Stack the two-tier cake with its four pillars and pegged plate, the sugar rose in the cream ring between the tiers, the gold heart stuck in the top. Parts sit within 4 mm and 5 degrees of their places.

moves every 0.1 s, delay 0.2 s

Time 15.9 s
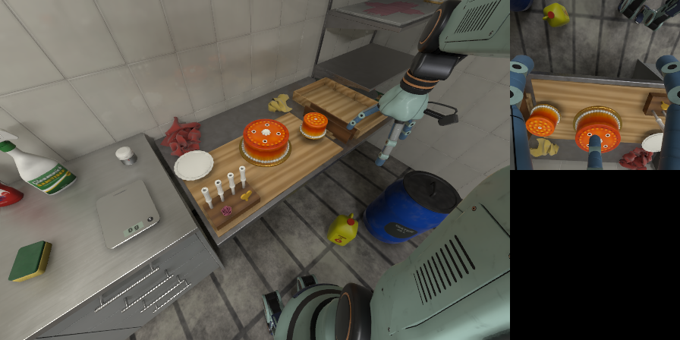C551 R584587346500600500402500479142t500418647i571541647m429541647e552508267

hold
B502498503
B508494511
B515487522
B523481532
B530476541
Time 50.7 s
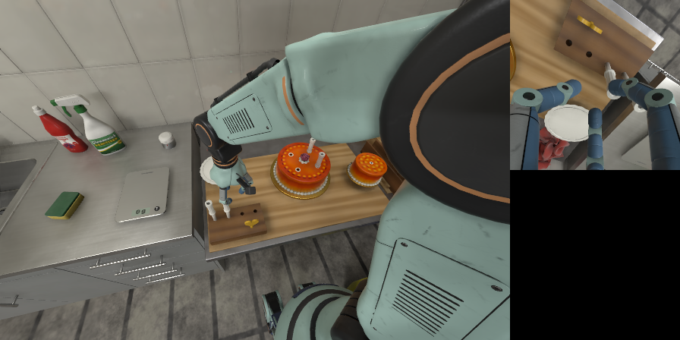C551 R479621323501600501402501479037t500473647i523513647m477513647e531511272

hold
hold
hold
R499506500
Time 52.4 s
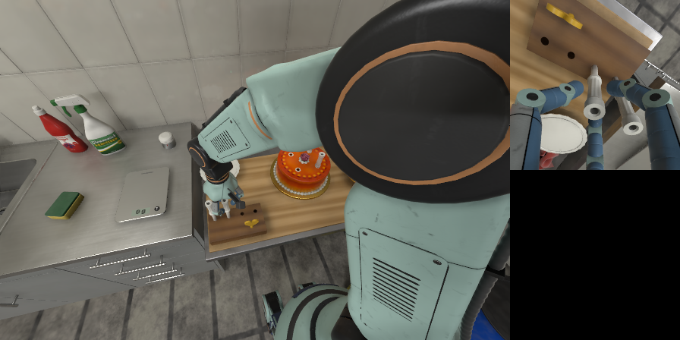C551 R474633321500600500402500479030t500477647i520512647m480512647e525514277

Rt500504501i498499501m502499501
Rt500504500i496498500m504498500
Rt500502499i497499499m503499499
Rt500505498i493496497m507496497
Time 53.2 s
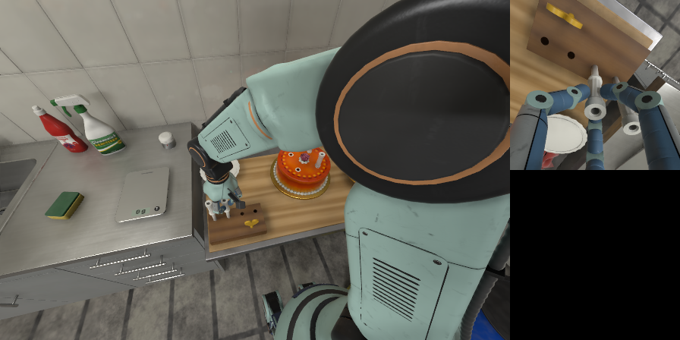C551 R474633321500600500402500479015t500485646i514508646m486508646e525514277

hold
hold
R500493500t500507497i491495495
R500486500
R501479499
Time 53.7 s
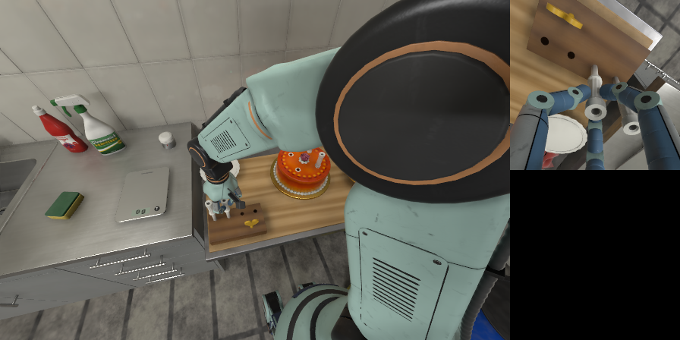C551 R474633321500600500402500479013t500486646i513507646m487508646e525514277

R503474501
R510474509
R519476518
R528479526
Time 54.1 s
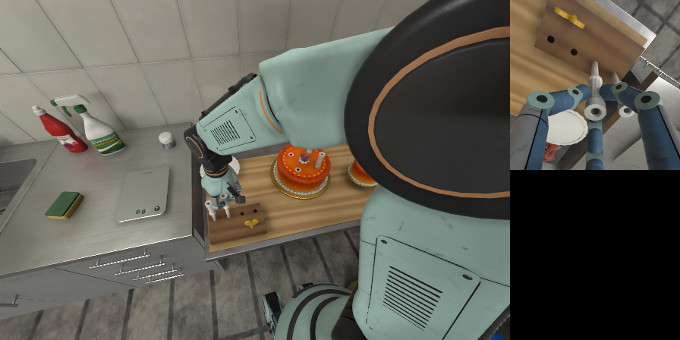C551 R475624322499600500402499479013t500486646i513507646m487508646e529512274

R533481533
R535484536
R536486537
R537489537
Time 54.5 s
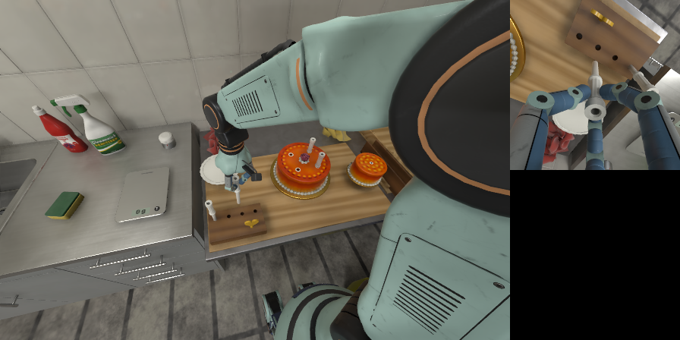C551 R486614332499600500402499479013t500486646i513507646m487508646e534510273

R538491538
R538493539
R536494539
R535496538
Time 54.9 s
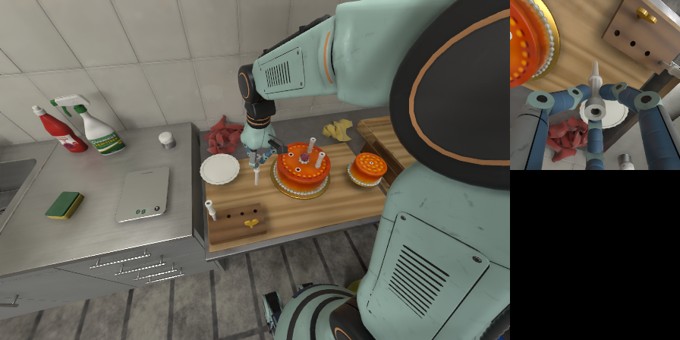C551 R502609349499600499402499479013t500486646i513507646m487508646e537512277

R535497538
R536498539
R536499538
R535499537
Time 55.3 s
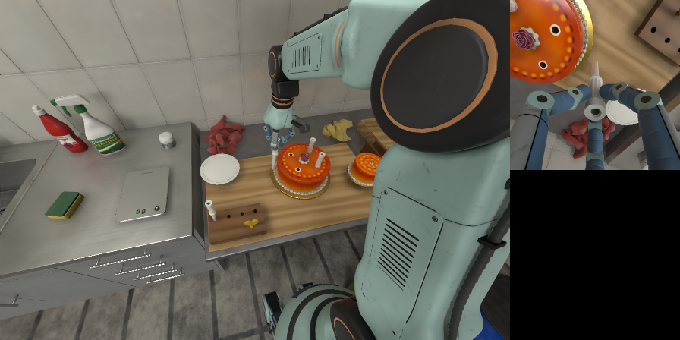C551 R518607366499600499402499479013t500486646i513507645m487507646e539516287

R533500534
R524503524
R514504513
R506502505
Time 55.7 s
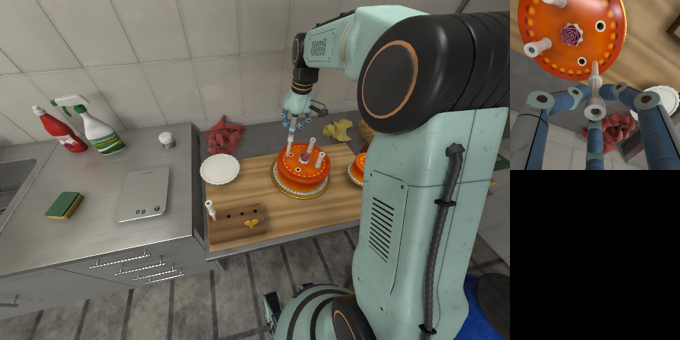C551 R534606382499600499402499479013t500486646i513507645m487507646e543522299

Ri491496496m510495495
hold
hold
R499504500
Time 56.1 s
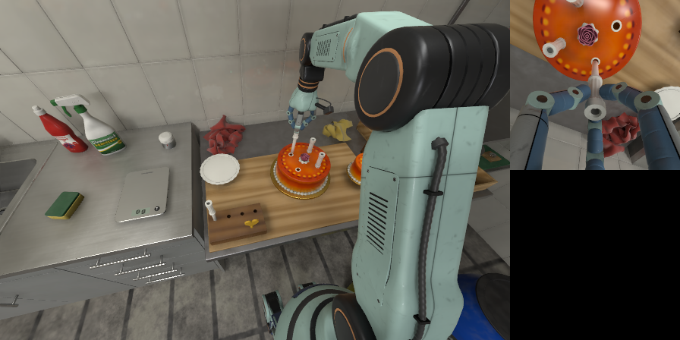C551 R538607386499600500402499479013t500486646i513507645m487508646e544524301

R498509499501500500500
R499512499
R500513500501500501500
R500519500
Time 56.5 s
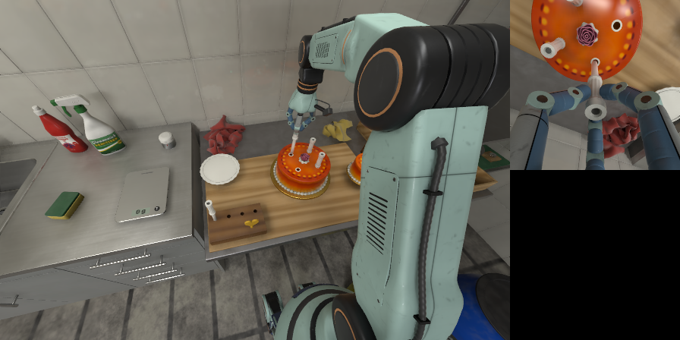C551 R537609385500600500402500479013t500486646i513507646m487508646e544524301

R499526499
R499531499
R500533500i490497495
R501528500
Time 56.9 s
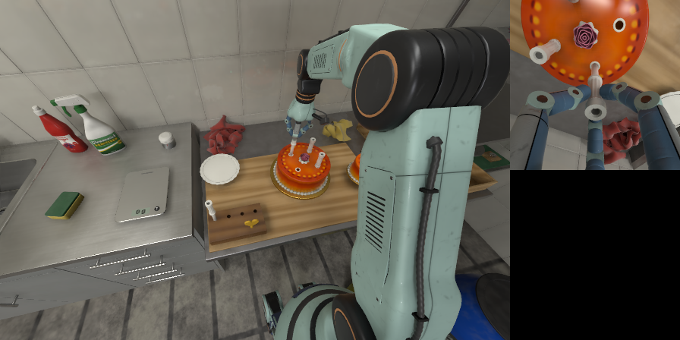C551 R537618385499600501402499479013t500486646i513507646m487508646e544526303

R502521500
R501513500
R500506500
R500502500
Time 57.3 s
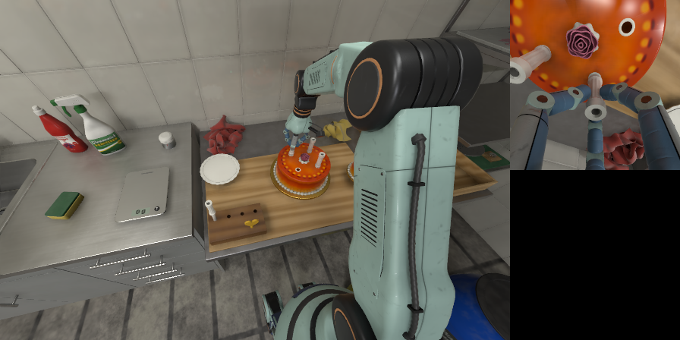C551 R537630385499600501402499479013t500486646i513508646m487508646e544529307

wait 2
Rt500503499i495498498m505497498
Rt500499500i499500500m501500500
Rt500498500i502501500m498501500
Rt500496500i504502500m497502500
Rt500490500i509505500m491505500
Rt500490500i509505500m491505500
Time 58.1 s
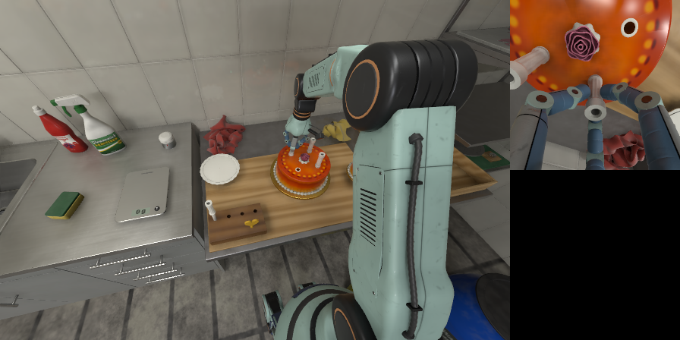C551 R538631385499600501402499479016t500485646i513508646m486508646e544529307

Ri506503501m494503501
hold
R500497500t500499501
R500491501
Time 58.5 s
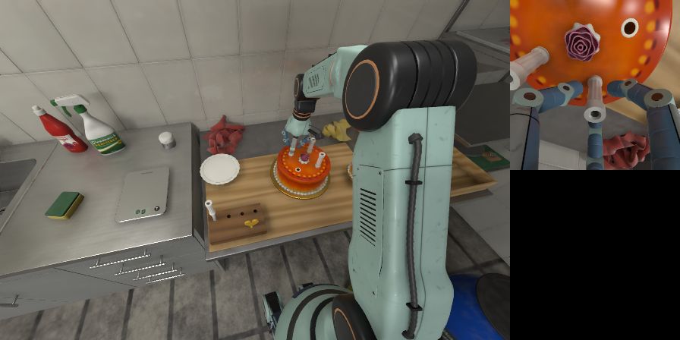C551 R538632385499600501402499479035t500475646i522513646m478513646e544529307

R499483500
R497478497
R490476491
R480477482
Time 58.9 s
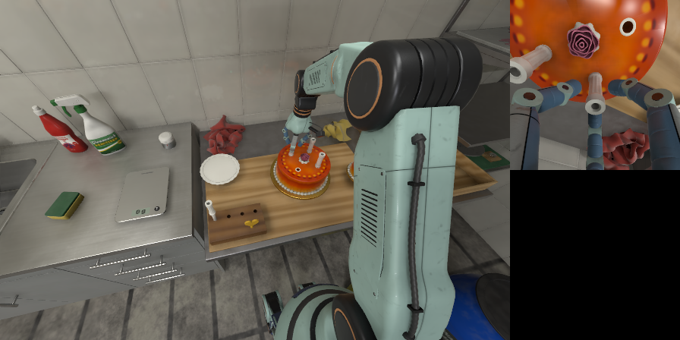C551 R537628385499600501402499479037t500473647i523513647m477513647e544528306

R473481474
R469484468
R466488465
R464493464499500499500
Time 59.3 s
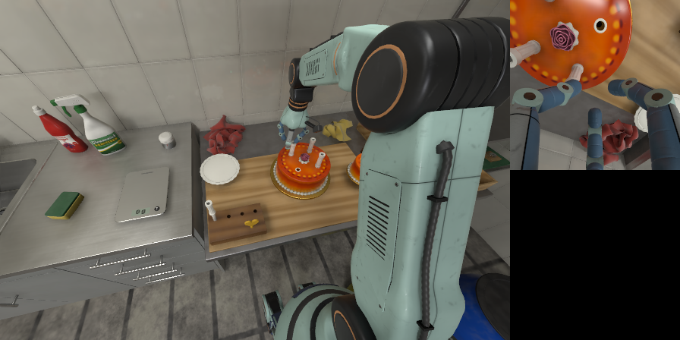C551 R530618378499600502402499479037t500474647i523513647m477513647e541522298

R463498464
R462501467
R461502467
R461503467
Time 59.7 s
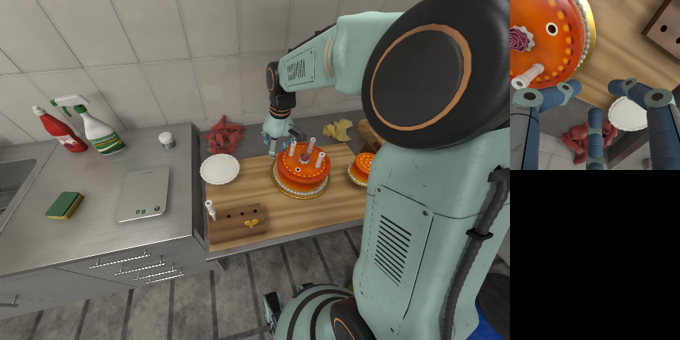C551 R514615362500600502402500479037t500474647i523513647m477513647e538515286

R460504467
R459505468
R459505468
R460506469
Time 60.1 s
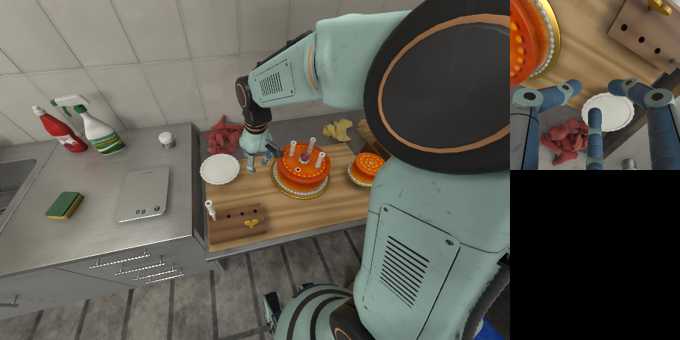C551 R495616346500600501402501479037t500474647i523513647m477513647e533513279

R461506469
R462505468499499500500
R464505467
R466507469
